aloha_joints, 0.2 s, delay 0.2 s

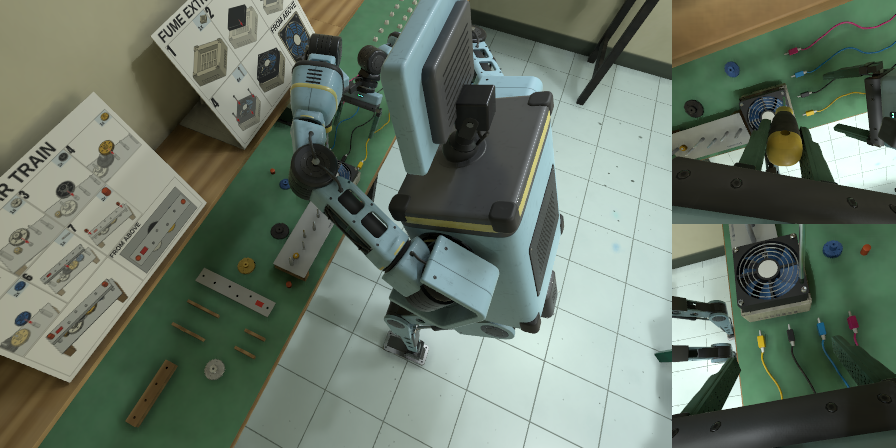R joints 98 66 -70 116 105 -71 -45, 451 -221 917, 0 54 -84, 100 0 1, 110. L joints 134 -9 -84 63 102 -99 43, 491 -117 1057, 1 -2 -100, -51 -86 1, 32. Torso joints 385. Base. Camera 119 595 1892, 21 -43 -88, -90 -43 0
[2.338, -0.163, -1.462, 1.104, 1.775, -1.727, 0.758, 0.29, 1.710, 1.145, -1.215, 2.023, 1.837, -1.231, -0.782, 1.00, 0.385, 0.000, 0.000, 0.000]

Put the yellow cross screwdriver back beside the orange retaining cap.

[2.309, -0.028, -1.396, 1.361, 1.718, -1.588, 0.717, 0.00, 1.700, 1.215, -1.131, 1.984, 2.013, -1.235, -0.896, 1.00, 0.385, 0.000, 0.000, 0.000]
